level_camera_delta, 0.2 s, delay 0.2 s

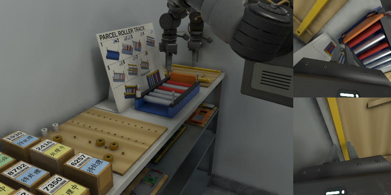R 281 368 1443, 3 100 6, -50 7 -86, 32. L 100 320 1148, -1 100 5, 15 5 -99, 16. Camera 1247, 0 38 92, 100 0 0

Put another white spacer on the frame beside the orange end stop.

R500500500 L498508502495500499493
